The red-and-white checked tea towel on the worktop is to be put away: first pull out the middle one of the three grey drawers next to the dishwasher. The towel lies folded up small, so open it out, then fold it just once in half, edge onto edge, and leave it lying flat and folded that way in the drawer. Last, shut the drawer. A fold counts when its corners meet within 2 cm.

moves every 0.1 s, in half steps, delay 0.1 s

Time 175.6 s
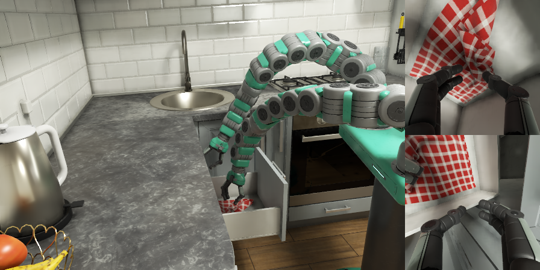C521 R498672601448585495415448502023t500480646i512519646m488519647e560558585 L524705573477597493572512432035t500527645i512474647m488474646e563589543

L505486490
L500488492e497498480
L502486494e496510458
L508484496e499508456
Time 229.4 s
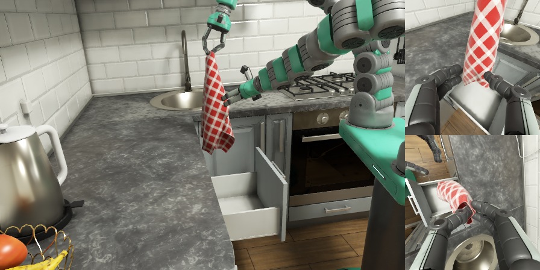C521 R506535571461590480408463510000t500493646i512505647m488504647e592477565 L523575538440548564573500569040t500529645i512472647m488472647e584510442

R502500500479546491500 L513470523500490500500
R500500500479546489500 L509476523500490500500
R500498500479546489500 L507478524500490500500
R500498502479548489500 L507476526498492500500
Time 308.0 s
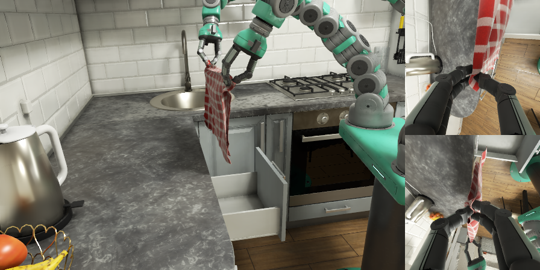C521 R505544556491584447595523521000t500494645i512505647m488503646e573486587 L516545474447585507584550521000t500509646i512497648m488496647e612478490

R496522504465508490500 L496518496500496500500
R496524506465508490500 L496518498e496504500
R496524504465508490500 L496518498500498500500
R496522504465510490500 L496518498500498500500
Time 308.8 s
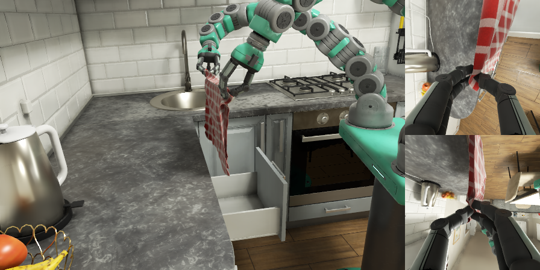C521 R503555557493549413599512499000t500494645i512505647m488503646e567503607 L514555473446584504582551524000t500509646i512497648m488496647e609482491

R486550499479506489500 L486548497e484514497
R490534501488504493500 L490532499498500502500e488506495
R494518500494502496500 L494514500498500502500
hold
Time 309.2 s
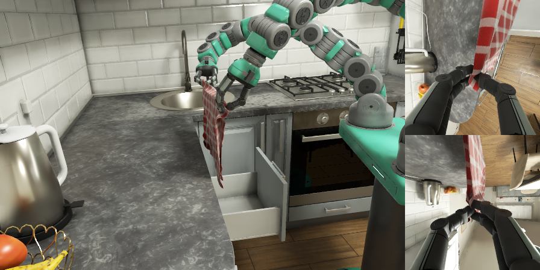C521 R500565557492535407600504493000t500494645i512505647m488502646e562515612 L511564472445583503581553524000t500509646i512497648m488496647e606485490

hold
hold
hold
hold
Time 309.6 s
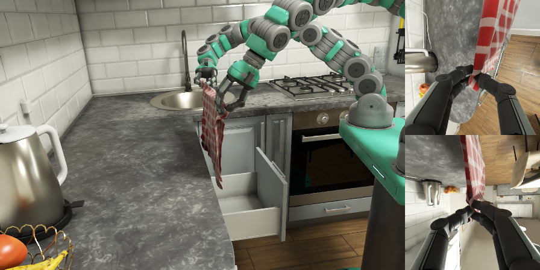C521 R500565557492534406600503493000t500494645i512505647m488502646e562516612 L511565472444583503581554524000t500509646i512497648m488496647e606485491

hold
hold
hold
hold
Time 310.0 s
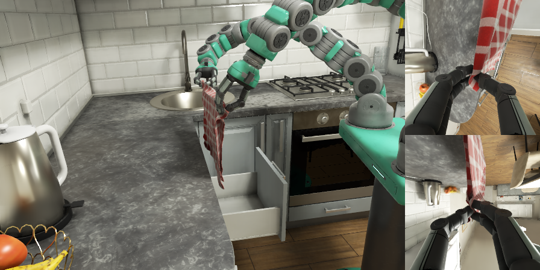C521 R500565557492534406600503493000t500494645i512505647m488502646e562516612 L511565472444583502581554524000t500509646i512497648m488496647e606485491

hold
hold
hold
hold
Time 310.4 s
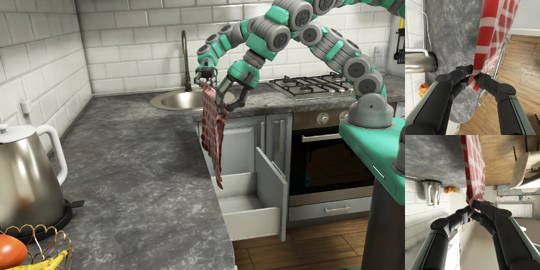C521 R500565557492534406600503493000t500494645i512505647m488502646e562516612 L511565472444583502581554524000t500509646i512497648m488496647e606485491

hold
hold
hold
hold
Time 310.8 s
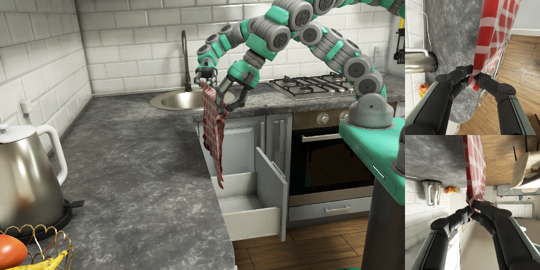C521 R500565557492534406600503493000t500494645i512505647m488502646e562516612 L511565472444583502581554524000t500509646i512497648m488496647e606485491

hold
hold
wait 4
R494504498500502500500 L490506499500500502500
R486512499498504500500 L476512497
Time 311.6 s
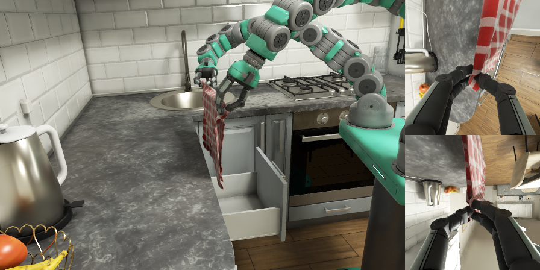C521 R500565557492534406600503493000t500494645i512505647m488502646e562516612 L511565472444583502581554524000t500509646i512497648m488496647e606485491

R474520498498506498500 L460522498500502504500
R466528498498508496500 L444528497500502506500
R460532498498510496500 L434534496500502506500
R458536498496512496500 L428532496500502508500e434518472
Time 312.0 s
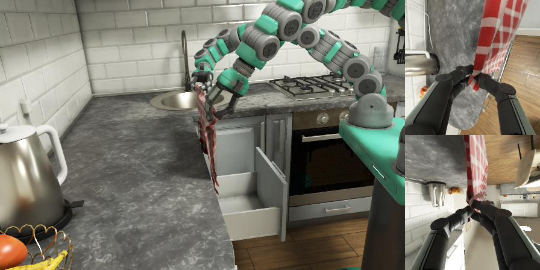C521 R492571556487533407599501487000t500494645i512505647m488502646e558522612 L499571471442581503580556523000t500509646i512497648m488496647e595489487

R456538497498514496500 L428536496500502508500e434518470
R454536497498514498500 L428536496500502508500
R456534497498512498500 L428536496500502508500
R458534498498512496500 L430534496500502508500
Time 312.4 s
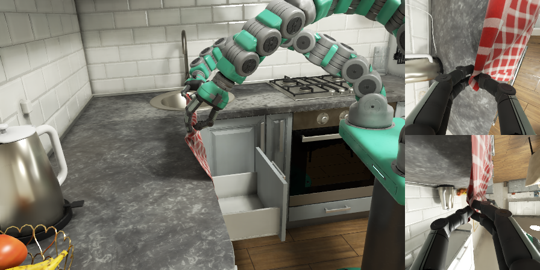C521 R484578555481532407598499479000t500494645i512505647m488502646e554528612 L485578471439579504578559522000t500509646i512497648m488496647e584492483

R458532498498512498500 L432532496501502510500
R460530498500512500500 L436532498501502510500
R464526496502510500500 L440528499501502510500
R466524496502508500500 L442528499501502510500
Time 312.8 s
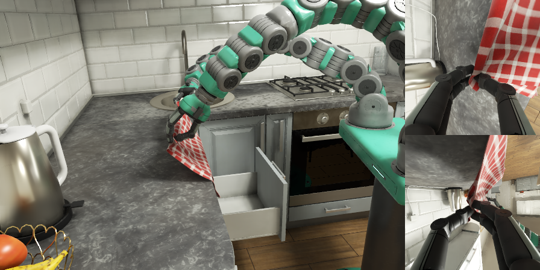C521 R475584555474531409596497472000t500494645i512505647m488502646e550535611 L471584470435576505575563521000t500509646i512497648m488496647e572500479

R466526496500508500500 L444528497501502510500e452524471
R466526498500510500500 L444528499501502510500
R464526498502510500500 L444530499501502510500
R464522496502508500500 L444526499501502510500
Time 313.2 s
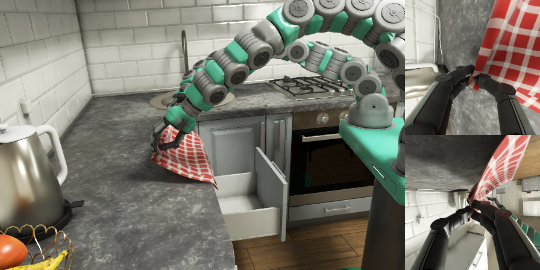C521 R467590554469532411594497466000t500494645i512505647m488502646e546541609 L459591470431572506571567520000t500509646i512497648m488496647e562506473

R466522496502508500500 L444528501501504510500
R466524496502508500500 L442528499499504510500
R466526498502510500500 L442526497499502510500
R466526498502510502500 L442530501501502510500
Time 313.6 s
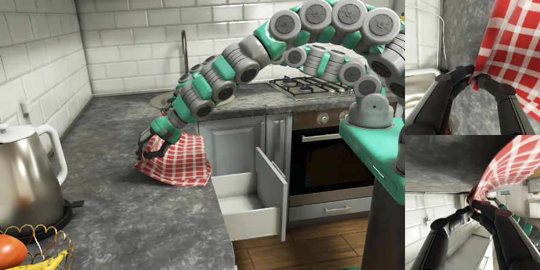C521 R458596553463534413592497460000t500494645i512505647m488502646e542548606 L446598469426567508567572518000t500509646i512497648m488496647e550516468

R466522498500508502500 L444526503501502510500
R470520496500508500500 L448524501500502508500
R478516497 L460518500500500508500
R486512499502504500500 L472508500500500506500
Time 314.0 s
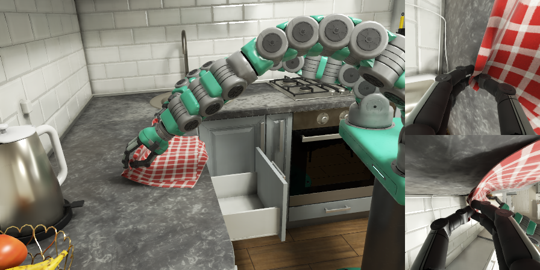C521 R452599553459534415590498456000t500494645i512505647m488502646e540553605 L437603469423563509564575518000t500509646i512497648m488496647e544523464

R492506500 L484504503
R496502500500502500500
hold
hold
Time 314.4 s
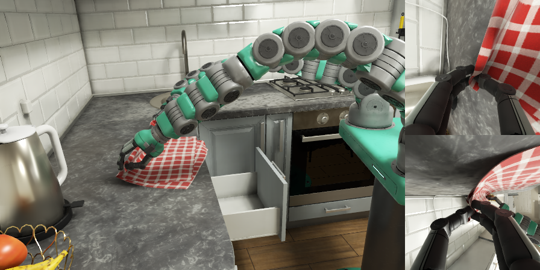C521 R451601553458534416589498455000t500494645i512505647m488502646e539555604 L434604469422562509562576517000t500509646i512497648m488496647e541525463

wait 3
Lt500489494i500509495m500507496
L502500500t500505499i500492499m500491500
Lt500523500i500475500m500478500
Lt500528500i500470500m500473500
L500500500t500524500i500475500m500475500
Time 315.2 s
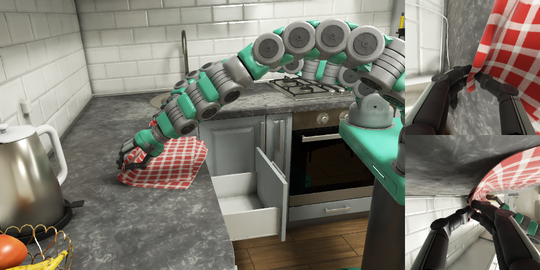C521 R451601553458534416589498454000t500494645i512505647m488502646e539555604 L434603469422562509562576517010t500516646i512489647m488489647e541525463

Lt500512499i500484499m500483499
hold
hold
Lm500498500
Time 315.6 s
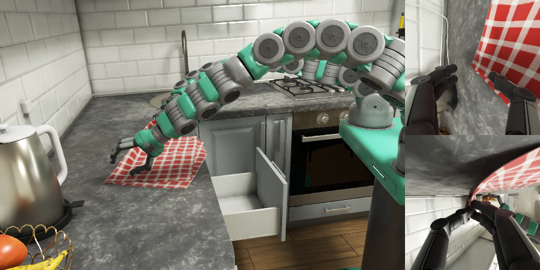C521 R451601553458534416589498454000t500494645i512505647m488502646e539555604 L434603469422562509562576517058t500539645i512464647m488464646e541525463

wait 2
L502498500
L504496498
L506494496
L510490493498504500500
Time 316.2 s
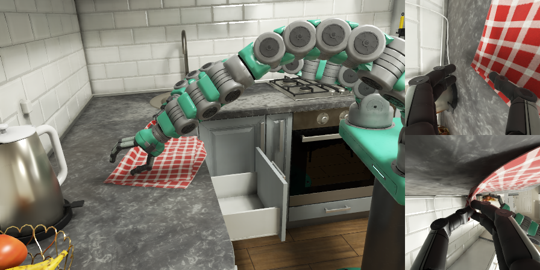C521 R451601553458534416589498454000t500494645i512505647m488502646e539555604 L435603469422562509562576517060t500539645i512462647m488462646e542525463

L515482489498508500500
L523472485498510502500
L529464482498514502500
L539464490496520502500
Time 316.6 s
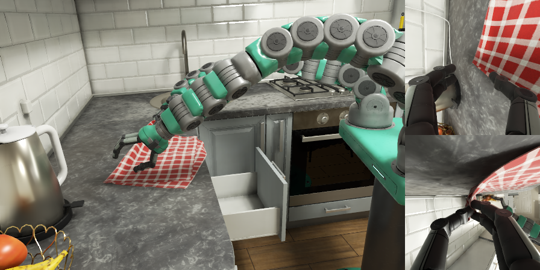C521 R451601553458534416589498455000t500494645i512505647m488502646e539555604 L439598467422561512562577513060t500539645i512462647m488462646e546524463

L548466503496524504500e550490505
L555466523496528508500e549486523
L560466541495530512500e546478537
L565468556495530514500e545474547
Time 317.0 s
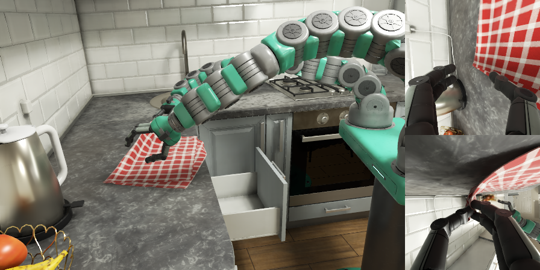C521 R451601553458534416589498455000t500494645i512505647m488502646e539555605 L449591470422558524559580499060t500539645i512462647m488462646e557522465

L570474564495526514500e545472553
L572490572497520512500e546478559
L571502576499512510500e550498573
L569508578499506510500e561520589
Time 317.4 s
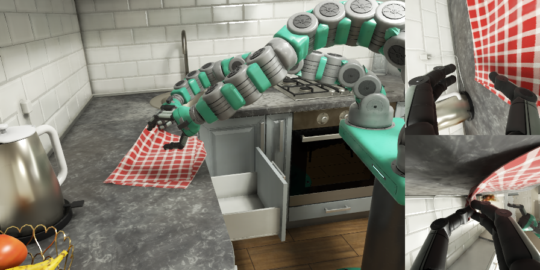C521 R451601553458534416589498455000t500494645i512505647m488502646e539555604 L466587485421549536548587487060t500539645i512462647m488462646e570518481

L571512584497506512500
L575516588497504512500
L571516580499500510500
L562516571498496506500e564514572
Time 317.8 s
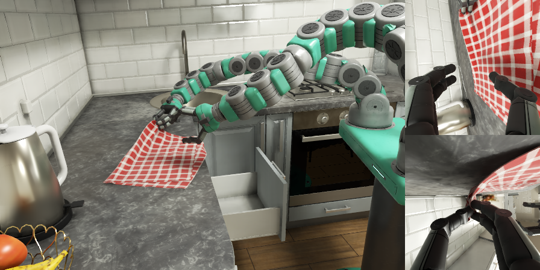C521 R451601553458534416589498455000t500494645i512505647m488502646e539555604 L479589501418543537540590484060t500539645i512462647m488462646e581524498

L556518565498494504500e558506565
L557526559498488502500e560504565
L557530559500484500500e566510568
L561536557500480498500
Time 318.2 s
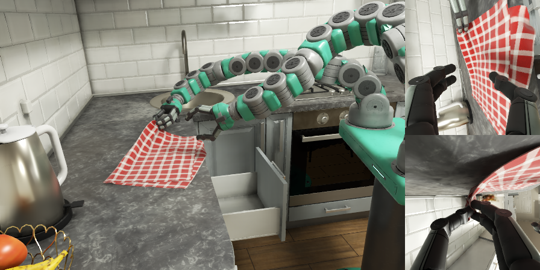C521 R451601553458534416589498455000t500494645i512505647m488502646e539555604 L490592514414540531537592486060t500539645i512462647m488462646e595528513

L566538564500474498500e595534583
L568538570500472498500e599532580
L560538563500474496500e586532567
L549538551498476496500e573540552
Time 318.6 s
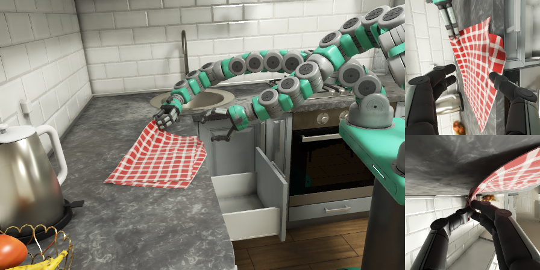C521 R451601553458534416589498455000t500494645i512505647m488502646e539555604 L503600526409539516539592494060t500539645i512462647m488462646e613534529

L538536542498478496500e556536539
L524532531500482496500e530522526
L511526519502486496500e507508516
L507524518502488496500e497502514
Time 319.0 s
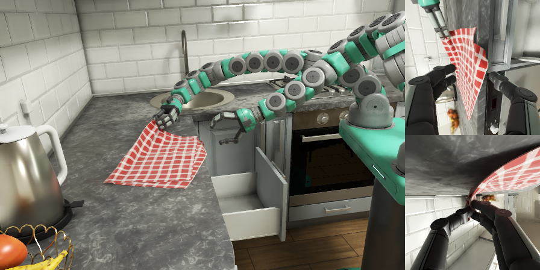C521 R451601553458534416589498454000t500494645i512505647m488502646e539555604 L510608534409542501542591500060t500539645i512462647m488462646e625542539

L507522516500490496500e491494513
L507524516500490496500e477480515
L505526516500488496500e459468518
L505530514500486496500e453470519
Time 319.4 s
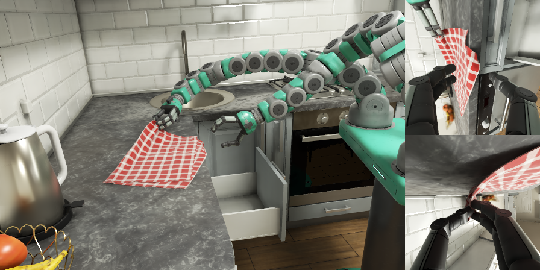C521 R451601553458534416589498454000t500494645i512505647m488502646e539554604 L511613537411544494544590504060t500539645i512462647m488462646e619538542

L505526512500486496500e459482516
L505524512500488496500e467492514
L505524512500490496500
L502516508500492498500
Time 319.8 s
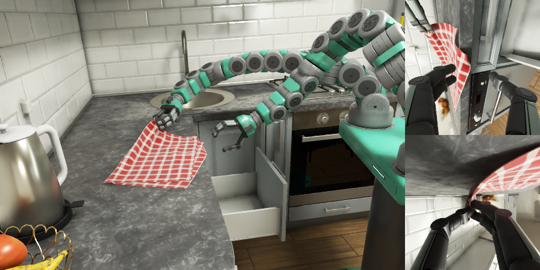C521 R451601553458534416589498454000t500494645i512505647m488502646e539554604 L512618539413547486546588507060t500539645i512462647m488462646e613536545

hold
hold
hold
hold
L496500500
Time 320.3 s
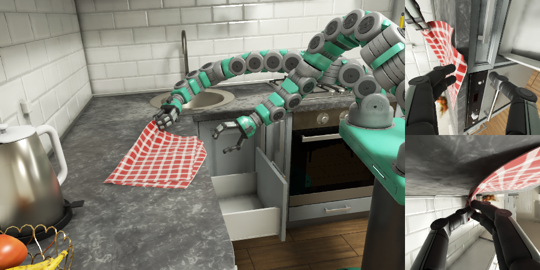C521 R451601553458534416589498454000t500494645i512505647m488502646e539555604 L512619540413547484546588509060t500539645i512462647m488462646e610535546

L488502501
L480504501
L474506501
L468506500
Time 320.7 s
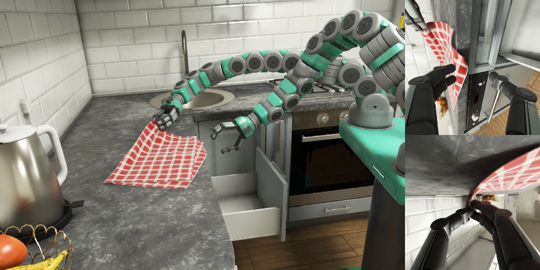C521 R451601553458534416589498454000t500494645i512505647m488502646e539554604 L509620540413547484547588509060t500539645i512462647m488462646e605536545

L468506500
L470506500
R500500500500500502500 L474508501
R500500500502502502500 L478506503
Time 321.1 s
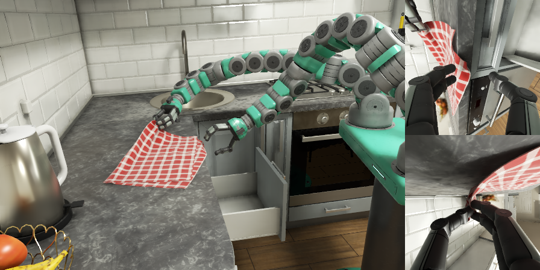C521 R451601553458534416589498454000t500494645i512505647m488502646e539554604 L503621540413547484547588509060t500539645i512462647m488462646e600536544

R498500498502502502500 L484504503
R494500496502502504500 L490502501
R492500496502502504500 L494502500
R490500497502502504500 L496502500
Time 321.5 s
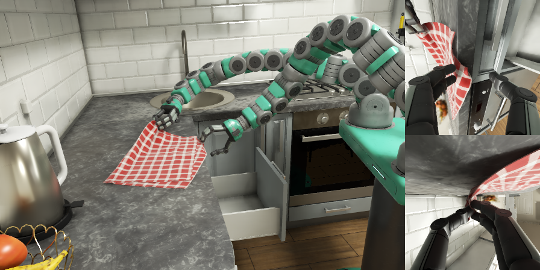C521 R450601553456534417588501453000t500494645i512505647m488502646e539554604 L500622541413547484546588509060t500539645i512462647m488462646e596538543

R488498497502502506500 L496500500
R488498495502504506500 L496500502
R488500495502504504500 L496500502
R488500497502502504500
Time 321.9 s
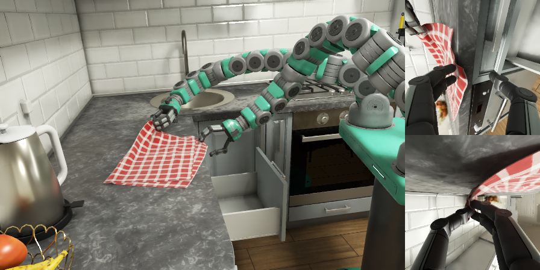C521 R448601552453534419587505452000t500494645i512505647m488502646e539554602 L499622541413547484546588509060t500539645i512462647m488462646e595538543

R490500499502502504500 L498500500
R492502498 L498500502
R494502498502502502500 L498500502
R498500498
